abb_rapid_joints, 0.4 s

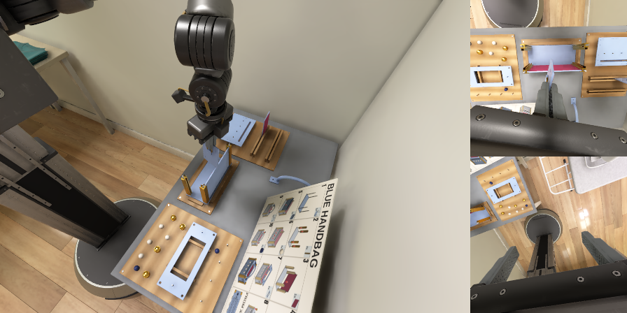R joints 136 27 -95 137 -68 40 -154, 336 -154 516, 0 0 -100, 0 -100 0, 110. L joints 104 47 -118 118 -74 6 -30, 431 338 271, -11 2 -99, 13 99 1, 2. Torso joints 859. Camera 676 56 735, -29 50 -82, 85 53 2
T_ROB_R: MoveAbsJ [136.3,26.9,-94.8,136.6,-68.3,39.7,-154.2], vmax, fine, tool0;
T_ROB_R: g_MoveTo 110.0;
T_ROB_L: MoveAbsJ [104.4,47.4,-117.8,117.6,-73.7,6.0,-29.7], vmax, fine, tool0;
T_ROB_L: g_MoveTo 2.5;
Set_torso [858.9];

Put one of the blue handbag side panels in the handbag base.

T_ROB_R: MoveAbsJ [136.3,26.7,-94.8,136.6,-68.3,39.6,-154.0], vmax, fine, tool0;
T_ROB_L: MoveAbsJ [104.2,39.4,-117.7,120.7,-69.1,8.0,-4.8], vmax, fine, tool0;
T_ROB_L: g_MoveTo 0.4;
